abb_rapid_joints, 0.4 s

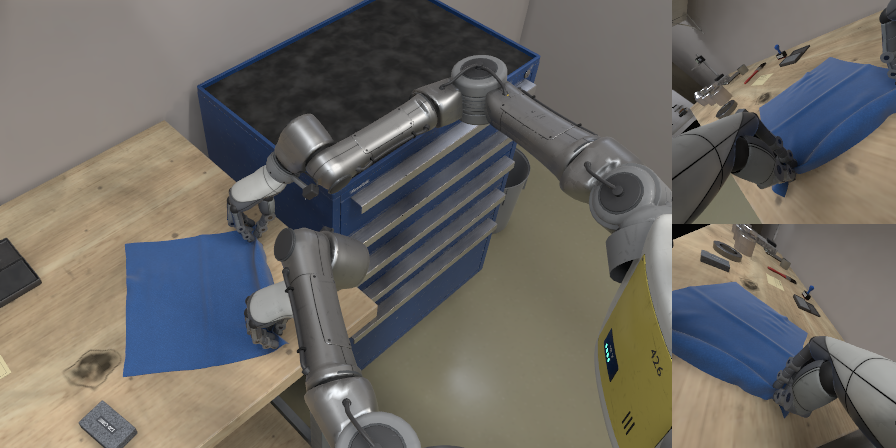R joints 49 72 -54 102 63 -50 35, 702 -388 925, 1 4 -100, 98 21 1, 0, tips 18 45 133, 25 58 136, 6 58 134, -11 54 131. L joints 84 9 -68 70 -137 89 -92, 645 -169 924, 2 -3 -100, -98 -22 -1, 0, tips 17 -42 136, 27 -53 135, 7 -55 137, -11 -51 131. Torso joints 702. Camera 518 481 1964, 2 -65 -76, -100 -4 1
T_ROB_R: MoveAbsJ [48.9,72.4,-54.1,102.3,62.8,-50.1,34.8], vmax, fine, tool0;
T_ROB_R: g_MoveTo 0.0;
T_ROB_R: Set_thumb [17.7,45.0,133.2];
T_ROB_R: Set_index [25.0,58.4,135.6];
T_ROB_R: Set_middle [6.3,57.6,134.5];
T_ROB_R: Set_ring [-11.1,53.5,131.4];
T_ROB_L: MoveAbsJ [84.1,8.7,-67.7,69.9,-137.4,89.3,-91.8], vmax, fine, tool0;
T_ROB_L: g_MoveTo 0.0;
T_ROB_L: Set_thumb [17.0,-42.0,135.8];
T_ROB_L: Set_index [27.0,-53.4,135.5];
T_ROB_L: Set_middle [6.5,-55.0,136.8];
T_ROB_L: Set_ring [-11.2,-51.0,131.2];
Set_torso [701.6];

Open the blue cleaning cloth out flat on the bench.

T_ROB_R: MoveAbsJ [48.1,72.1,-54.2,102.1,62.1,-49.5,35.0], vmax, fine, tool0;
T_ROB_R: Set_thumb [17.8,53.4,130.2];
T_ROB_R: Set_index [23.6,52.7,133.1];
T_ROB_R: Set_middle [6.2,56.7,134.3];
T_ROB_R: Set_ring [-11.1,53.9,131.4];
T_ROB_L: MoveAbsJ [83.6,8.4,-68.2,69.7,-137.8,88.9,-91.4], vmax, fine, tool0;
T_ROB_L: Set_thumb [19.0,-57.9,130.7];
T_ROB_L: Set_index [23.4,-44.4,131.8];
T_ROB_L: Set_middle [5.8,-48.4,133.0];
